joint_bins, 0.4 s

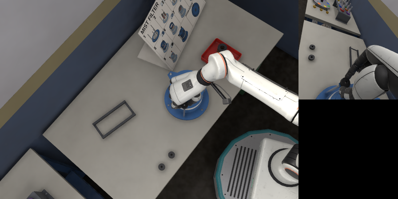R joints 23 -2 101 13 74 -88, 562 -86 1052, 0 -1 -100, 84 54 0, 11, tips 23 44 176, 22 90 178, 9 64 90, -14 61 80, -31 59 72. Torso joints 390. Camera 474 298 2308, 18 -27 -95, -95 -29 -9

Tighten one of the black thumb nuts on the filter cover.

132 146 109 122 168 70 0 128 131 127 129 125 127 128 129 128 128 128 128 128 128 127 128
